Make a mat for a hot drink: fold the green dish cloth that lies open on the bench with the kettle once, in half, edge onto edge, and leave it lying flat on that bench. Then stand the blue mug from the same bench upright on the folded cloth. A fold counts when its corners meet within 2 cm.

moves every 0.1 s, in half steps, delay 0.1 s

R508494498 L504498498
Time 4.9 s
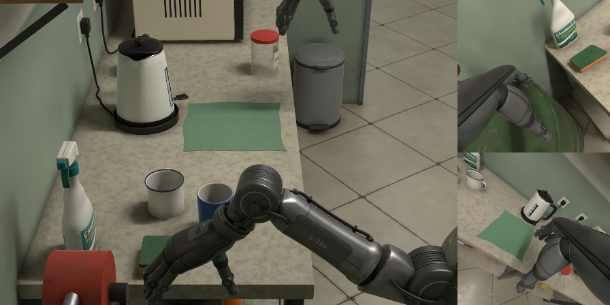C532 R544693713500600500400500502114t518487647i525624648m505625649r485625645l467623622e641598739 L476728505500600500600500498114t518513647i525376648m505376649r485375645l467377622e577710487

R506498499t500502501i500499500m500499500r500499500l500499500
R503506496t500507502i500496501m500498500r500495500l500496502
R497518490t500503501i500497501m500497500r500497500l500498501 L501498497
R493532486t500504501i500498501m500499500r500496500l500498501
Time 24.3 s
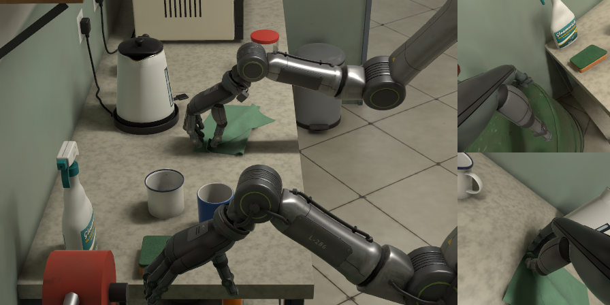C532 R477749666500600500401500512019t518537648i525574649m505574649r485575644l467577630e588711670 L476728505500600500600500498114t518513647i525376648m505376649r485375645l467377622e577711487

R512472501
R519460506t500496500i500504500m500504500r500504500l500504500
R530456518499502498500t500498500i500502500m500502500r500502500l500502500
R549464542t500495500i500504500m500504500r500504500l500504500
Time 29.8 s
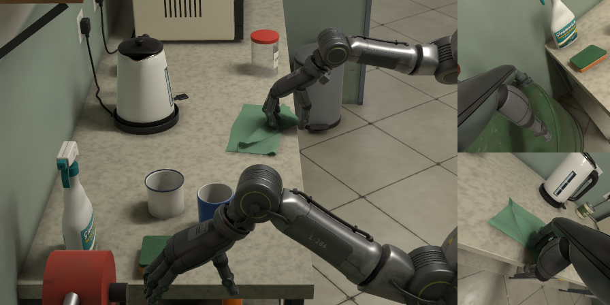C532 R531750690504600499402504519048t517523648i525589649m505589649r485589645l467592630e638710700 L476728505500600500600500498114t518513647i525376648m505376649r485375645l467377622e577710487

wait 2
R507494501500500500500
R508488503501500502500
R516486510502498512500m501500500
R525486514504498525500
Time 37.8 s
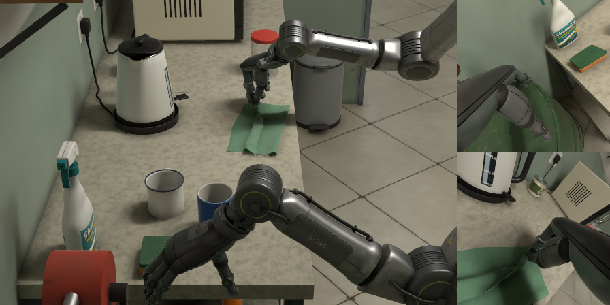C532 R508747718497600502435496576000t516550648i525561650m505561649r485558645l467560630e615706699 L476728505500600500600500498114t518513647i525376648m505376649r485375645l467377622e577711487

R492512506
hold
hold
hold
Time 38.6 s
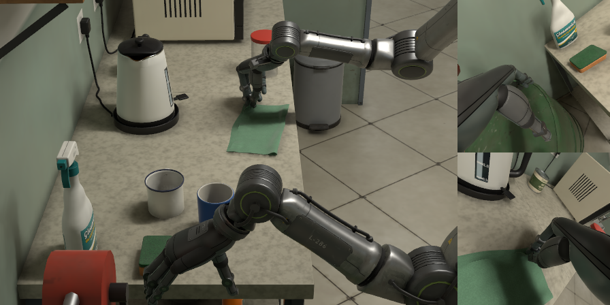C532 R507749720500600500437500578000t517550648i528560650m505561649r485558645l467560630e611705698 L476728505500600500600500498114t518513647i525376648m505376649r485375645l467377622e577711487

R497496511507500505500t501499500i498501499m500501500r500504500l500504500
R498496505507500505500t502495500i499505499m500504500r500506500l500506500
R498496501507500505500i499501499m500502501r500502500l500503500
R496494493508494507500t502493500i498504498m500505500r500505500l500505500
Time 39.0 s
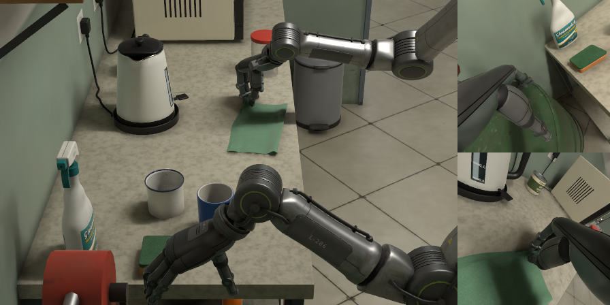C532 R506749722497600504437495578000t517548648i525565649m505564649r485564645l467566630e611706698 L476728505500600500600500498114t518513647i525376648m505376649r485375645l467377622e577711487

R491494482509488509500t501497500i500501500m500502500r500502500l500503500
R487494471511482512500t500496500i500504500m500504500r500505500l500506500
R482494462514478513500l500504500
R482496457514474513500t499495500i500506500m500506500r500506500l500506500
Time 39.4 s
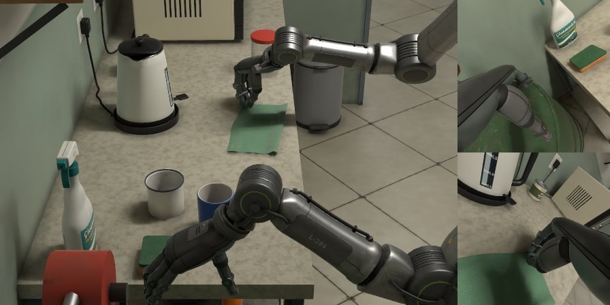C532 R504749719492599508433489573008t518543648i525568649m505568649r485569645l467571630e612707696 L476728505500600500600500498114t518513647i525376648m505376649r485375645l467377622e577711487

R480496452514472513500t500499500i500502500m500502500r500502500l500501500
R480496445509470509500t500496500i500504500m500504500r500504500l500504500
R480496440505470506500t500498500i500502500m500502500r500502500l500502500
R482496435502470504500t500495500i500505500m500505500r500505500l500505500
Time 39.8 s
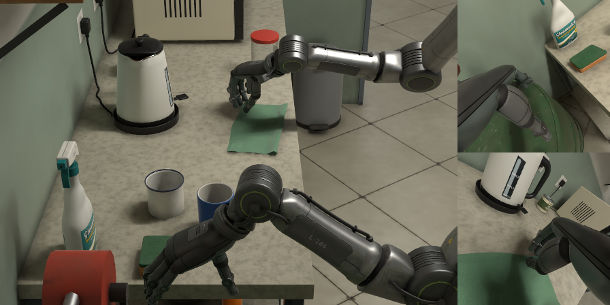C532 R500748712485598513424480561016t518539648i525572649m505573649r485573645l467576630e615711692 L476728505500600500600500498114t518513647i525376648m505376649r485375645l467377622e577711487

R480496431499468503500t500498500i500502500m500502500r500502500l500501500
R482496430498468501500t500496500i500504500m500504500r500504500l500504500
R482496430498468501500t500498500i500502500m500502500r500502500l500502500
R483496437500470500500t500495500i500505500m500505500r500505500l500505500
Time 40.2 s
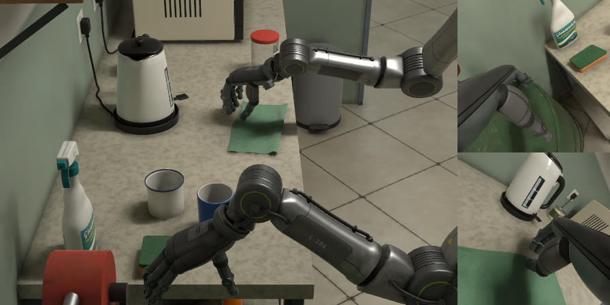C532 R497748702482598510415479548024t518535648i525577649m505577649r485577645l467579630e615713689 L476728505500600500600500498114t518513647i525376648m505376649r485375645l467377622e577711487

R486496447500474500500t500493500i500507500m500507500r500507500l500507500
R491496464t500490500i500510500m500510500r500510500l500510500
R495496478t500491500m500508500r500508500l501508500
hold
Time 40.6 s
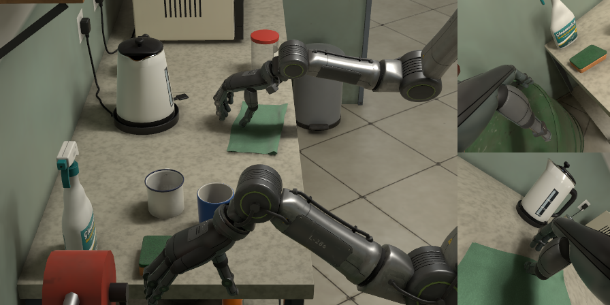C532 R494748694481598508409479536041t518527648i525585649m505586649r485586645l467588630e614715686 L476728505500600500600500498114t518513647i525376648m505376649r485375645l467377622e577711487

Rl500502500
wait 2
R503488496
R503476492500498500500t500499500i500501500m500501500r500501500l500501500
R500456478500494500500
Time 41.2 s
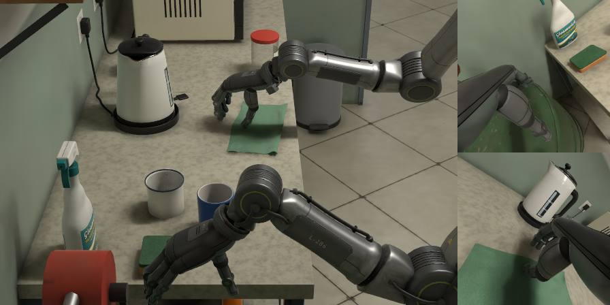C532 R494748693481598508409479536048t518523648i525588649m504588649r485589645l467592630e614715686 L476728505500600500600500498114t518513647i525376648m505376649r485375645l467377622e577711487

R498442456499490498500t500498500i500502500m500502500r500502500l500502500
R495432426500480496500t500497500i500503500m500503500r500503500l500503500
R492432398501472493500t500498500m500502500r500502500l500502500
R490434377503462492500t500496500i500504500m500504500r500504500l500504500
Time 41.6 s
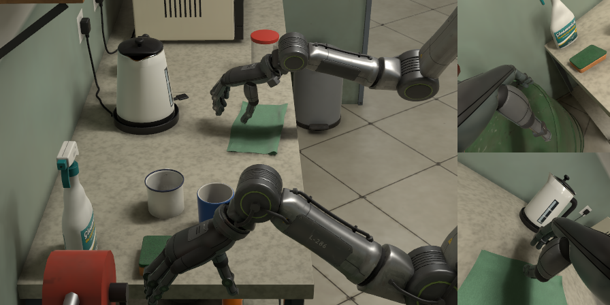C532 R493741688481598507407480531051t518521648i525590649m504591649r485591645l467594630e611714686 L476728505500600500600500498114t518513647i525376648m505376649r485375645l467377622e577711487

R488436364503458492500t500499500i500502500m500501500r500501500l500501500
R490436359500456491500t500496500i500504500m500504500r500504500l500504500
R489436357500456491500t500499500i500501500m500501499r500501500l500501500
R491438356500456491500t500495500i500504500m500504499r500504500l500504500
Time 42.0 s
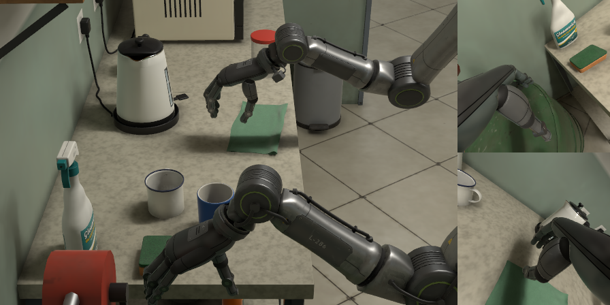C532 R492731668484599504402483511057t517518648i525593649m504594649r485594645l467596630e604715678 L476728505500600500600500498114t518513647i525376648m505376649r485375645l467377622e577711487

R490444354502456490500t501499500i500501500m500501500r500501500l501501500
R490456354502458490500t501496500i500504500m500504500r500504500l501504500
R490470354500458491500t500499500i500501500m500501500r500501500l500501500
R489484353500460491500t500495500i500504500m500504500r500505500l500504500
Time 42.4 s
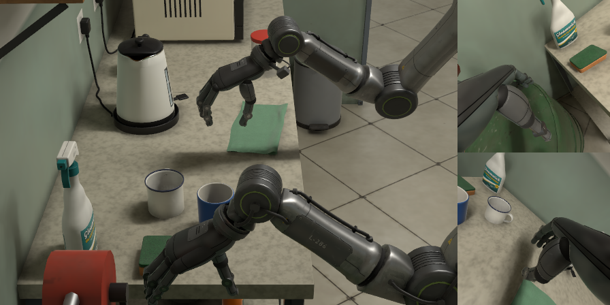C532 R490722646488599502401488488064t518515648i525596649m504597649r485597645l467600630e593715665 L476728505500600500600500498114t518513647i525376648m505376649r485375645l467377622e577711487

R489494348500462491500t500499500i500501500m500501500r500501500l500501500
R488500346500462491500t500496500i500504500m500504500r500504500l500503500
R489502344500462491500t500499500i500501500m500501500r500501500l500500499
R490502345501462493500t500496500i500504500m500504500r500504500l501501500
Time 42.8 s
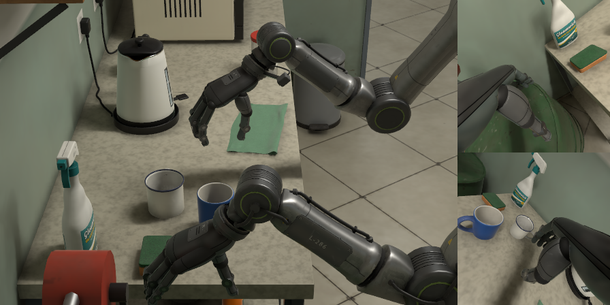C532 R488721623493600500406493468070t518512648i525599649m504600649r485600645l467603630e585715647 L476728505500600500600500498114t518513647i525376648m505376649r485375645l467377622e577711487

R488502346501462493500t500499500i500501500m500501500r500501500l500501500
R490504350501464493500t500496500i500504500m500504500r500504500l500503500
R491504356499466494500t500499500i500501500m501501500r500501500
R493502382500472496500t500496500i500504500m501504500r500504500l500503499
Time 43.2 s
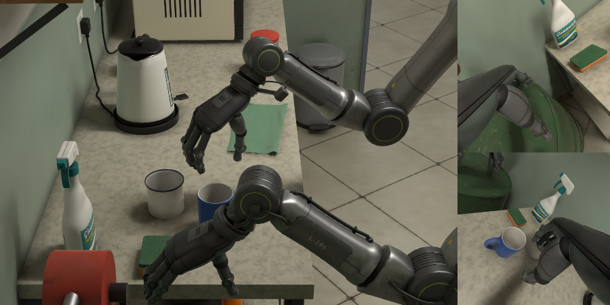C532 R486722598497600500414498449076t518509648i525602649m504603649r485603645l467605630e579712628 L476728505500600500600500498114t518513647i525376648m505376649r485375645l467377622e577711487

R495500412498478496500t500493500i500506500m500506500r500506500l500506498
R498498449t500490500i500509500m500509500r500509500l500508497
Rt500490500i500509500m500509500r500509500l500508497
R502498495
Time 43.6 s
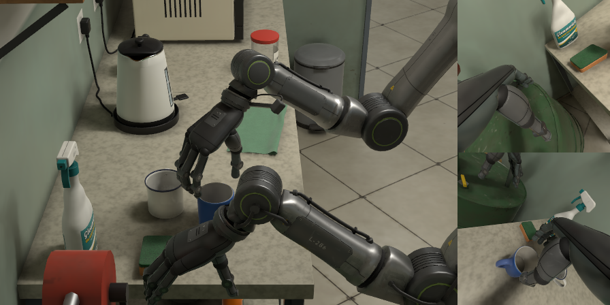C532 R485723582500600500422500438090t518502648i525609649m505609649r485610645l467612628e576708618 L476728505500600500600500498114t518513647i525376648m505376649r485375645l467377622e577711487

hold
hold
hold
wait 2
R503498505
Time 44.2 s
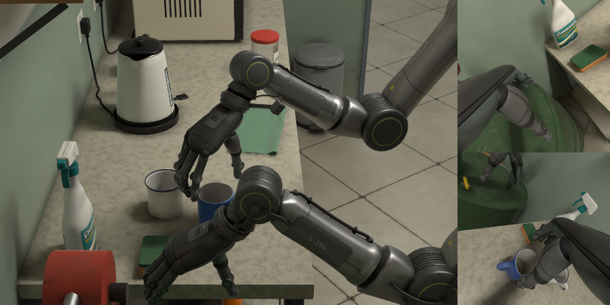C532 R485723581500600499422500437102t518495648i525615649m505615649r485616645l467616626e576707617 L476728505500600500600500498114t518513647i525376648m505376649r485375645l467377622e577711487

hold
hold
R502498504
hold
hold
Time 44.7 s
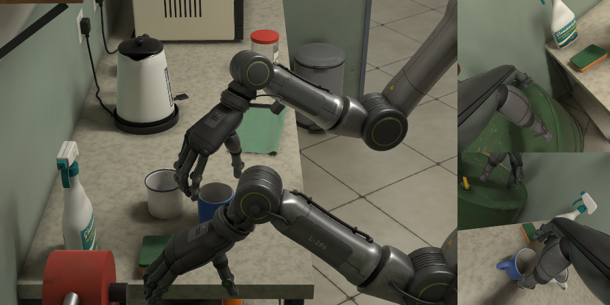C532 R485723582500600499422500437102t518495648i525615649m505615649r485616645l467616626e576707617 L476728505500600500600500498114t518513647i525376648m505376649r485375645l467377622e577711487

R502506508
R500516513t500501500
R500538518
R499556516t500502500i500498500m500498500r500499500l500499500
R501568511t500504501i500497501r500498500
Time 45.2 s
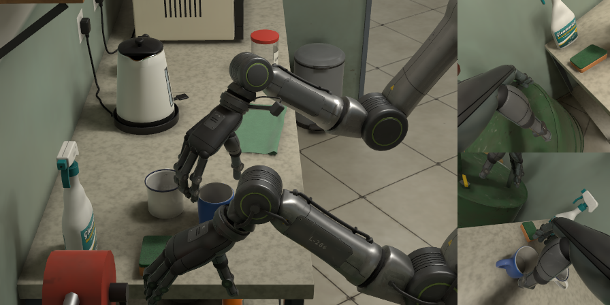C532 R485725583500600500422500437101t518496648i525615649m505615649r485616645l467616626e576708619 L476728505500600500600500498114t518513647i525376648m505376649r485375645l467377622e577711487

R501570506t500502500i500498500r500499500l500499501
R504556503t500503500i500498500r500497500
R504538503t500511501i500494501m500497501
R503520501t500501500i500499500m500498500
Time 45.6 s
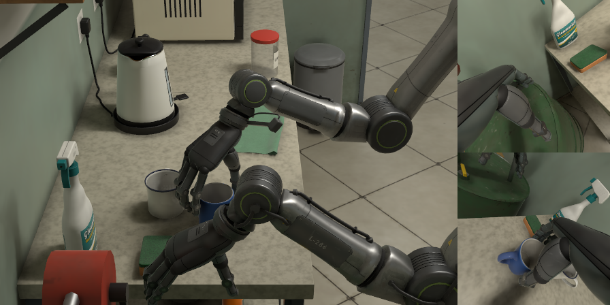C532 R484736584500600499422500437096t518499648i525612649m505613649r485614645l468613627e580711620 L476728505500600500600500498114t518513647i525376648m505376649r485375645l467377622e577711487

Rt500498500i500501500
R503502501
hold
hold
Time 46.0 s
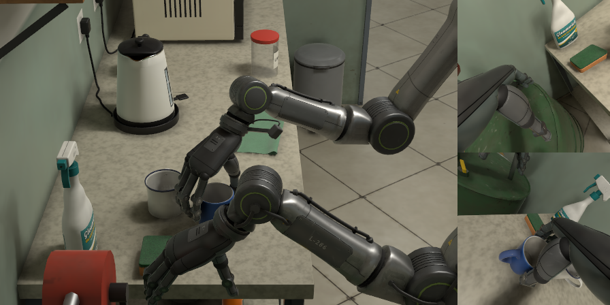C532 R484738584500600499422500437093t518501648i525611649m505611649r485612645l467614627e581711620 L476728505500600500600500498114t518513647i525376648m505376649r485375645l467377622e577711487

hold
Rt500501500i500498500m500496501r500497500l500489503
Rt500505500i500494500m500493501r500493500l500487503
Rt500508500i500491500m500490500r500490500l500489502
Rt500510500i500489500m500489500r500489500l500494500
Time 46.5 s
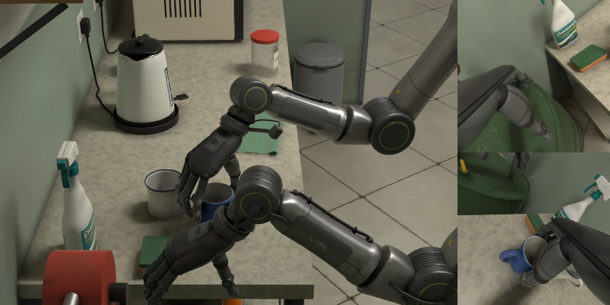C532 R484738584500600499422500437089t518501648i525609649m505608650r485609645l467604630e581711620 L476728505500600500600500498114t518513647i525376648m505376649r485375645l467377622e577711487

Rt500510500i500489500m500494500r500489500l500496500
Rt500509500i500496500m500495500r500495500l500498500
Rt500503500m500498500r500496500l500499500
Rt501517499i500491499m500494499l500499500
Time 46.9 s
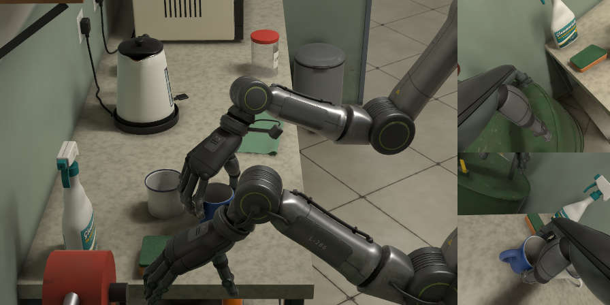C532 R484738584500600499422500437073t518509648i525600649m505599650r485596645l467598630e581711620 L476728505500600500600500498114t518513647i525376648m505376649r485375645l467377622e577711487

Rt502531496i499484498m500491498
Rt502536495i499481498m500489498
Rt502537493i499479497m500487497r500499500l500499500
Ri500478497m500486497r500496500l500496500
hold
Rl500498500
hold
Rt502534495i499479498m501487498
Rt502532495i499480498
Rt502530496i499481498m501488498
Rt502528496i499482498m500488498
Ri499483498
